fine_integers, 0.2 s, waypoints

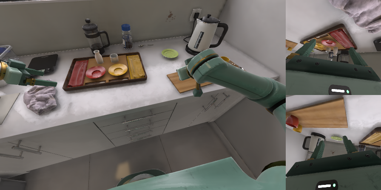R 505 -299 136, 69 -32 -65, 7 93 -37, 60. L 593 334 131, 44 -47 -77, 73 68 0, 109. Base. Head -12 52. Camera 167 -16 451, 60 -13 -79, -21 -98 0
50537,-29940,13572,-966,23314,-4871,6042,59263,33404,13094,9912,22695,-3603,10863,0,0,0,-2093,9065

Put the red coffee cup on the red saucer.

48664,-33917,13423,885,23764,-4661,6342,59262,33419,13092,9911,22699,-3589,10863,-16,-3,1,-2103,9065
